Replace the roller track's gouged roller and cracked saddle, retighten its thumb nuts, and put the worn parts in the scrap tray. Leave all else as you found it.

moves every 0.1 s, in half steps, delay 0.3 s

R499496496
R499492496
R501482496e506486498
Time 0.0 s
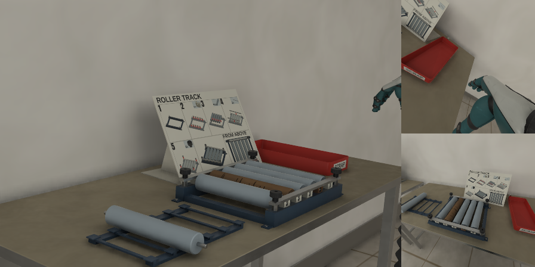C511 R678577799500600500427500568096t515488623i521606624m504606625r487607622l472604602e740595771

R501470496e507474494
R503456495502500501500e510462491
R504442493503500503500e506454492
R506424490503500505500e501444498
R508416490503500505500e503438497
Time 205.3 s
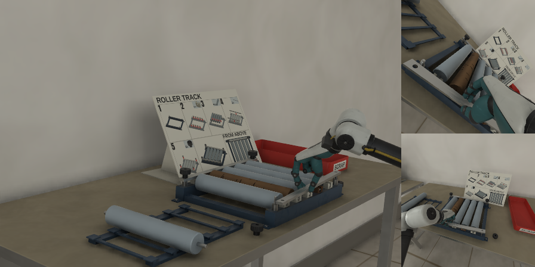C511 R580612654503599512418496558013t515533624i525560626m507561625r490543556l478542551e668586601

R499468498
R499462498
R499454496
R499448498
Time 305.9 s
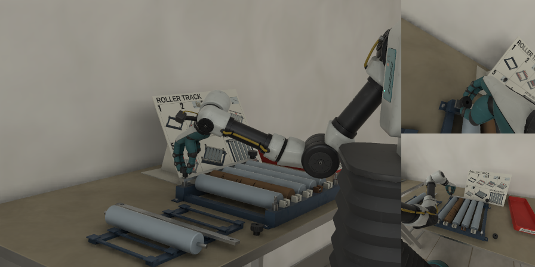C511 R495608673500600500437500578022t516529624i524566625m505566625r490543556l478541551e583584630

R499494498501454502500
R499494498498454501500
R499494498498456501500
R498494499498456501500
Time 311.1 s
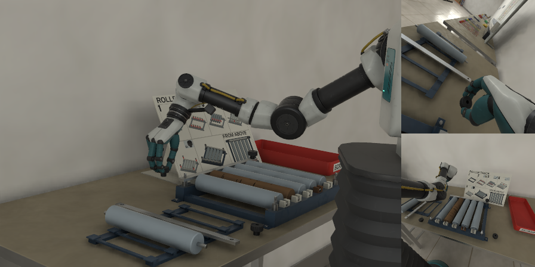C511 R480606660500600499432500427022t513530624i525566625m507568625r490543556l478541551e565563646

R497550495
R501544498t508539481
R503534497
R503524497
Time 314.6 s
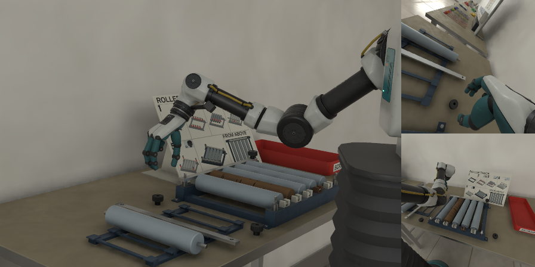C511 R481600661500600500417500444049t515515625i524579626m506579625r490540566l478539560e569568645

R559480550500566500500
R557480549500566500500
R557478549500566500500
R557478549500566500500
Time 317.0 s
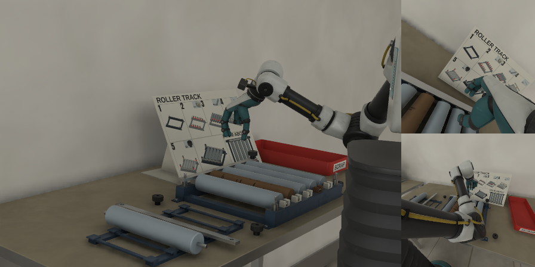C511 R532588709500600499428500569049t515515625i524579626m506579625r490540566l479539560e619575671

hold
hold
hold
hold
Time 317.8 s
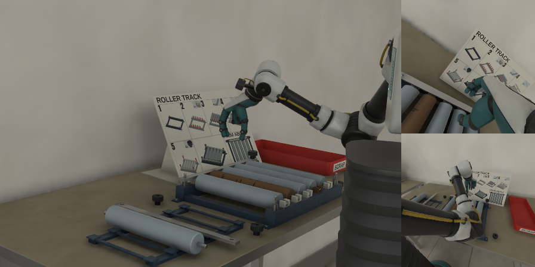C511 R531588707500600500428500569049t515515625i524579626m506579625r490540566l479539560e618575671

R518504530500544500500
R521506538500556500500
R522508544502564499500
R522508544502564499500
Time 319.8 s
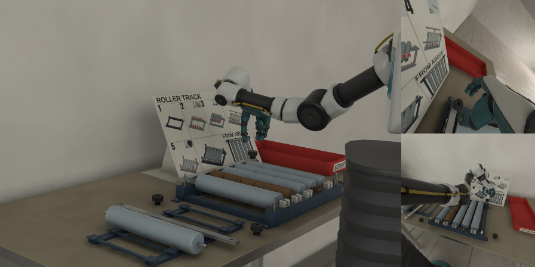C511 R549597743500600499578500562049t515515625i524579626m506579625r490540566l479539560e587560670

R504508499
R507520502
R506532500
R506534498
R503534495
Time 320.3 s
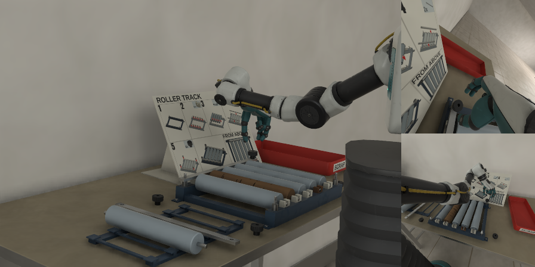C511 R549598744500600500580500561049t515515625i524579626m506579625r490540566l479539560e586559670

R503530495
R501524498
R501516498
R501506498
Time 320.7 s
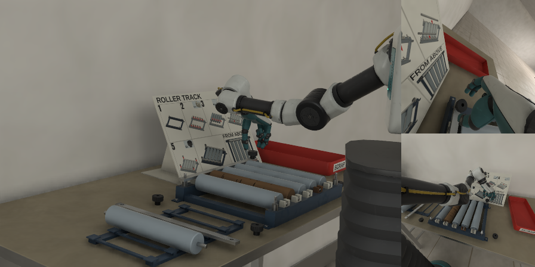C511 R550605744500600500579500561049t515515625i524579626m506579625r490540566l479539560e586560669

R503500497
hold
hold
hold
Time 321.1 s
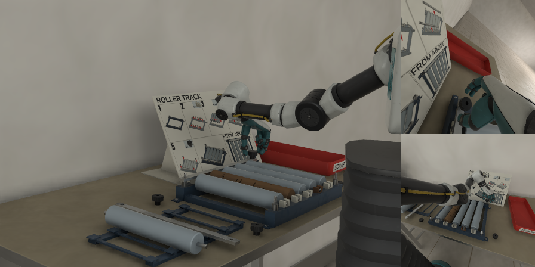C511 R550609744500600500579500561049t515515625i524579626m506579625r490540566l479539560e585560669

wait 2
Rt500505500i500495500m500495500
hold
Rt500505500i500494500m500495500
Rt500505500i500494500m500495500
Rt500505500i500494500m500495500
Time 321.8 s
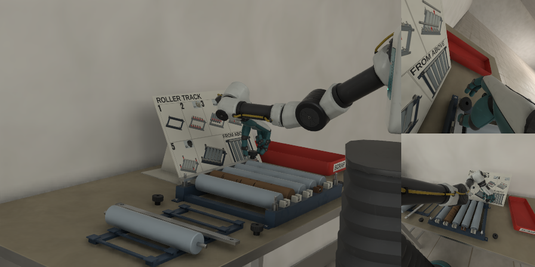C511 R550609744500600500579500561047t515516625i524578626m506578625r490540566l479539560e585560669

Rt500505500i500494500m500495500
Rt500505500i500494500m500495500
Rt500501500i500494500m500495500
Ri500494500m500495500
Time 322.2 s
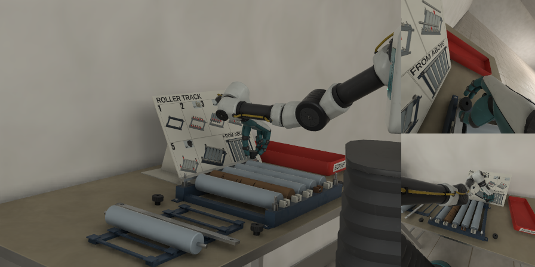C511 R550609744500600500579500561033t515522625i524570626m506571625r490540566l479539560e585560669

Ri500499499m500495500
Rt501518495i499492497m500494497r500500499l500501499
Rt503534488i497485495m499488494r500500497l501500497
Rt504536486i497484494m499487493l501501497
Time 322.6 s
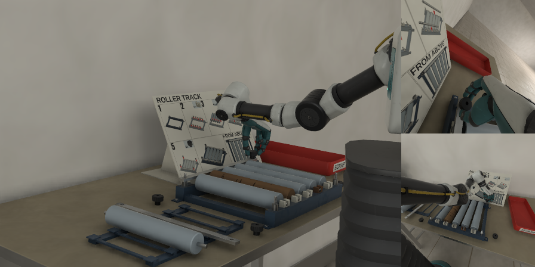C511 R550609744500600500579500561027t515523625i524565626m506566626r490540566l479539560e585560669

Rt503531489i497485495m499488495r500500497
Rr500500497l501500498
Rl500500498
Rr500500497l500500498
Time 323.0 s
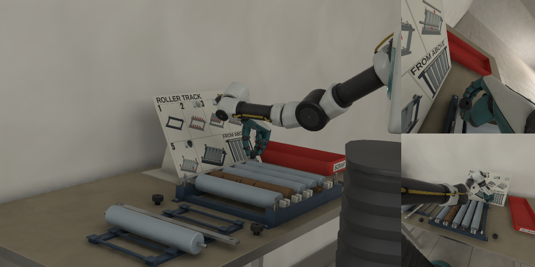C511 R550609744500600500579500561023t515526624i524564625m506564625r490540563l479539557e585560669

R503496497500496500500
R503496495500488500500r500501497l500501498
R501496496500476500500
R501496496500466500500
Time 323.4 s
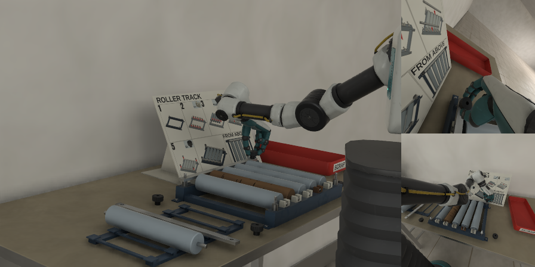C511 R550609744500600500579500561023t515526624i523564625m505564625r490540560l479540555e585560669

R501496496500460500500t503532488i498483494m501487494r500501498l500501498
R503496495500456500500
R501496496500456500500t502532488
R501496498500456500500r499501499
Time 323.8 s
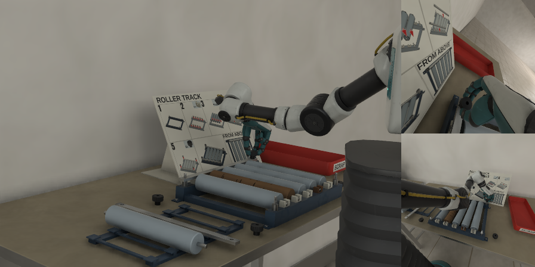C511 R550609744500600500571500571022t515526624i523564625m505564625r490541558l479541553e590564669

R501496496500456500500t503535485i496481493m499485493
R501496496501456502500t503532488i497483494m499486494
R501496498501456502500
R501496498500456500500t503535486i497481493m499484493r500501500
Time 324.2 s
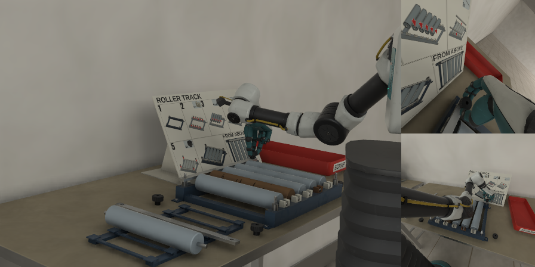C511 R550609744501600500547500588022t515526624i525564625m507565625r490542556l478542551e600570669

R501496498500456500500t503534486m499485493
R501496498500456500500t503529489i497484494m500487494
R503496497500456500500t503533487i497482494m500486494
R503496497500456500500t503535486i497481493m500485493
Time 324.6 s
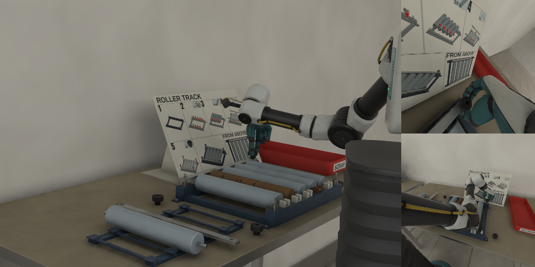C511 R550609744500600500520500598022t515527624i525564625m506564625r490543556l478542551e610572672

R501496498500456500500t504537484i496480492m500484492
R501496498500456500500t504540482i495478491m500482491
R501496498499456502500
R501496498499456502500
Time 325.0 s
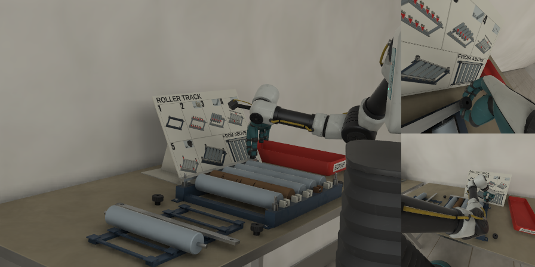C511 R550609744501600500491500600022t515527624i525564626m506564625r490543556l478542551e620571675

R503496497500456500500
R503496497500456500500
R503496497500456500500
R503496497500458500500
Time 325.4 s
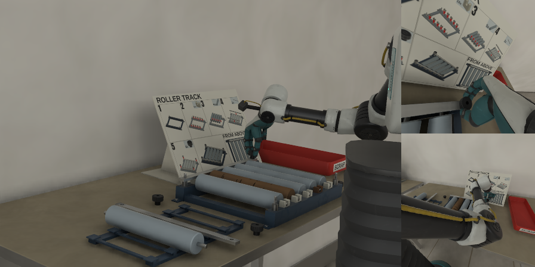C511 R550609744500600500463500593022t515527624i523564625m507565625r490543556l478542551e630567680

R503496497500458500500
R503496497500456500500
R503496497500456500500
R504496499500456500500
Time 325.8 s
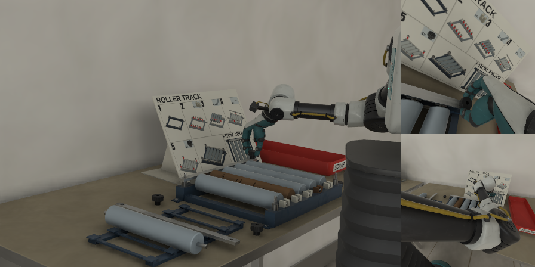C511 R550609744500600500438500578022t515527624i523564625m507565625r490543556l478542551e636561684

R504496499500456500500
R504496499500456500500
R504496499500456500500
R504496499500456500500
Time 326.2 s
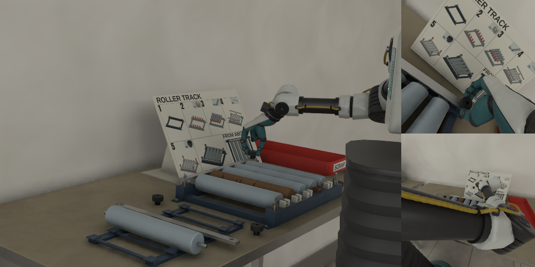C511 R550609744500600500418500557022t515527624i523564625m507565625r490543556l478542551e639555688

R504496499500456500500
R504496499500456500500
R504496499499456498500
R504496499499456498500
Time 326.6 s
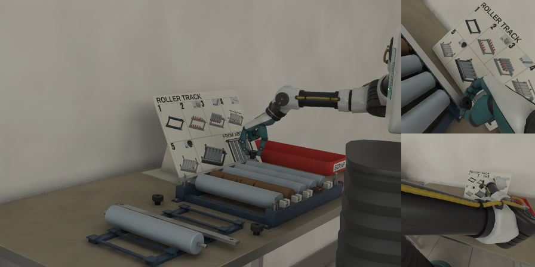C511 R550609744500600500405500531022t515527624i523564625m507565625r490543556l478542551e638552690

R504496499500456500500
R504496499500456500500
R504496499500456500500
R504496499499456498500
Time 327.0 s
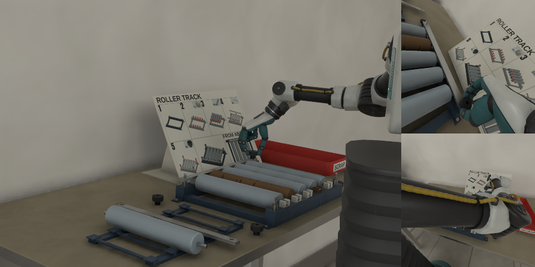C511 R550609744500600500400500502022t515527624i523564625m507565625r490543556l478542551e631552690

R502496499499460498500
R504496499500468500500
R503496497500480500500
R503496497502490499500
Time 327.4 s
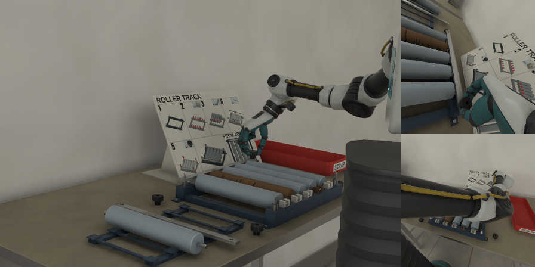C511 R550609744500600500404500474022t515527624i523565625m507565625r490543556l478542551e620552689

hold
hold
Rt502531488i498483494m499486494
Rt500511497i500494498m500495498
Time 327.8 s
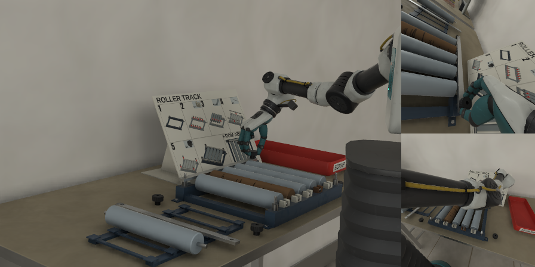C511 R550609744499600500409499459022t516527624i523565625m507565625r490543556l478542551e610549689

Rt500499500i500501500m500501500
Rt500497500i499503500m500503500
Rt500495500i499504500m500505500
Rt499488500i499512500m500514500r500498503l500500503
Rt499490500i500513499r500499503l500499503
Rt499494500i500508499m500506500r500498507l501498506
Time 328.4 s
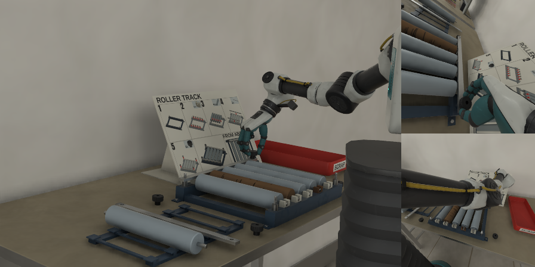C511 R550609744500600500409500458027t516525624i524567626m507567625r490543556l478542551e610549689

Rt500499500i501501500r500500504l500499503
Rt500501500r500500503l500500503
R503494495500502500500r500500502l500500502
R503496495500516500500i500499500r500500502
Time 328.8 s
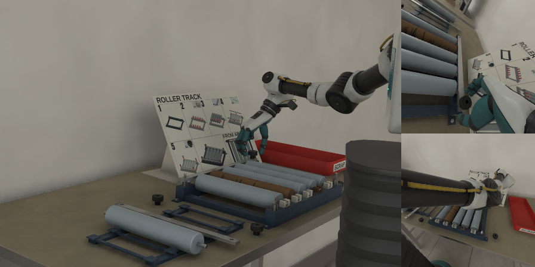C511 R550609745500600500409500459050t515515624i523580625m507580625r490542560l478540555e610549689

R503496497500532500500r500500502
R505496497500550500500r500500502l500500501
R505494495500562500500r500499501
R502494493500570500500r500499501
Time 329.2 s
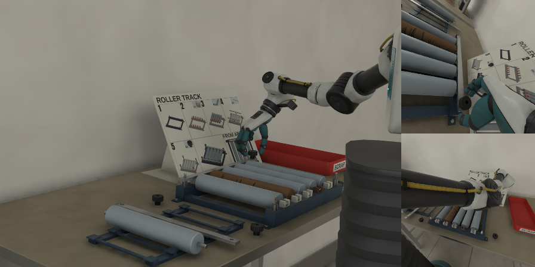C511 R550609745500600500408500462047t515516624i524578626m507578625r490541564l478540558e612550689

R500496494501574502500l501499501
R498496494501576502500
R498498494501574502500
R499496496501574502500
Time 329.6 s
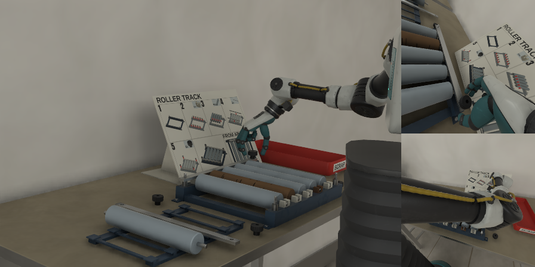C511 R550609744501600500400501498047t515516624i524578625m507578625r490541566l478540559e630552690

R499496496499578502500
R499496498500580500500
R499498498500582500500
R499498498500584500500
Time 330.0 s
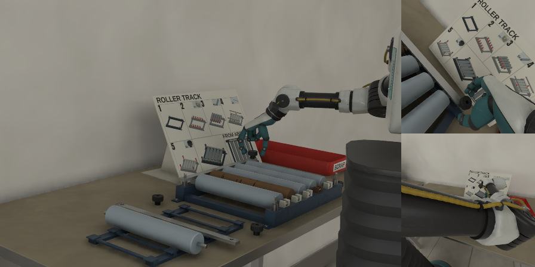C511 R550609744500600500411500545047t515516624i524578625m507578625r490540566l479539560e639553689

R499498498500586500500
R499496498500584500500
R499498496499584498500
R499498498499584498500
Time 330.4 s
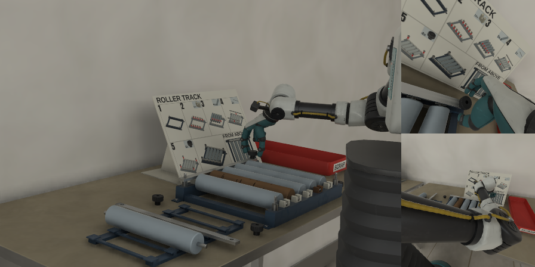C511 R550609744500600500446500584047t515516624i524578625m507578625r490540566l479539560e635563683

R499498496499582498500
R499498496499582498500
R501498496499584498500
R501498496499584498500
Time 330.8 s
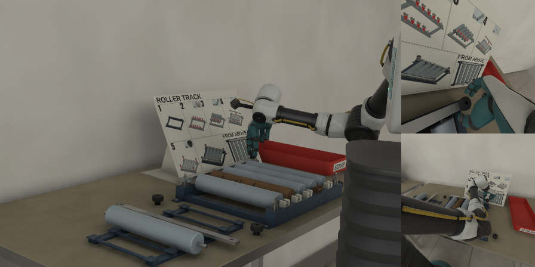C511 R550609744499600500498500600047t515516624i524578625m507578625r490540566l479539560e619572675

R501498496499584498500
R501498496499578498500
R501496496499564498500
R503496495500546500500
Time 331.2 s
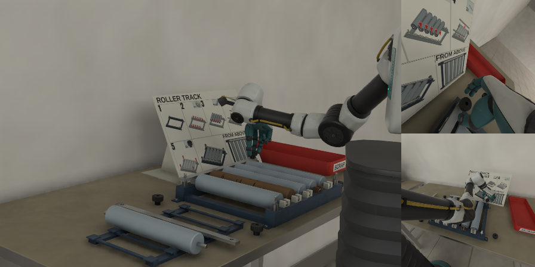C511 R550609745499600500550500586047t515516624i524578625m507578625r490540566l479539560e600570670

R503496495500524500500
hold
hold
hold
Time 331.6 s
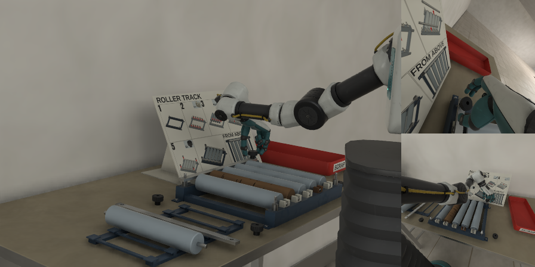C511 R550609744500600500582500557047t515516624i524578625m507578625r490540566l479539560e583558669

Rt500502500i500497500m500498500
Rt500505500i500495500m500495500
Ri500495500
Rt500504500i500495500m500496500
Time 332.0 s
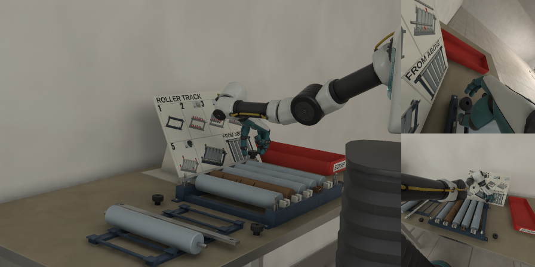C511 R550609744500600500584500554047t515516624i524578625m507578625r490540566l479539560e582556669

Rt500504500i500495500m500496500
Rt500504500i500495500m500496500
Rt500504500i500495500m500496500
Rt500504500i500495500m500496500
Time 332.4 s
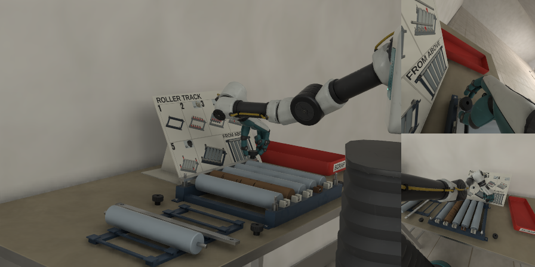C511 R550609744500600500584500554036t515521624i524572625m507573625r490540566l479539560e582556669

Rt500504500i500495500m500496500
Rt499500500i500499500m500496501
Rt500504499i499497499m500499500
Rt501520494i498490497m499492497r500500498l500501498
Rt503535487i498482494m499485493r500500497l500500497
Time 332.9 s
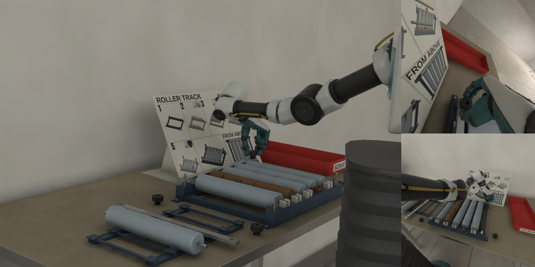C511 R550609744500600500584500554027t515524625i524566626m507567626r490540566l479539560e582556669

Rt504541481i497479492m499482491
Rt504539482r500500497l501500497
Rt504540482i496478492m499481491r500500497
Rl501501498
Rr500500497l500500498
hold
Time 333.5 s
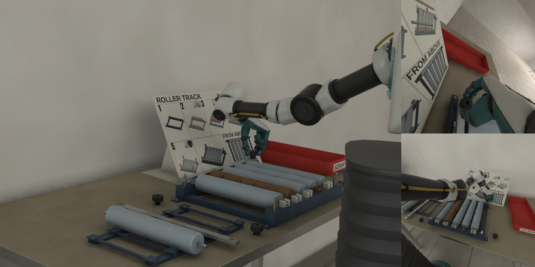C511 R550610744500600500584500554023t516527624i524565625m506566625r490540563l479539557e582556669

Rr500501497l500500498
R503494495500498500500
R505494495500492500500
R505494495500482500500i498478491r500501498l500501499
R505494495500470500500
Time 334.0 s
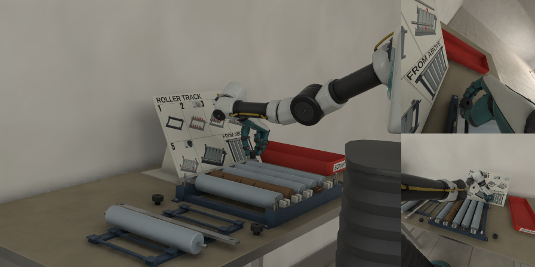C511 R550609744500600500584500554023t515527624i523564626m506566625r490541558l479540553e582556669

R503494497500460500500
R503494497500456500500r499501499l500501499
R503494497500456500500
R503494497500456500500
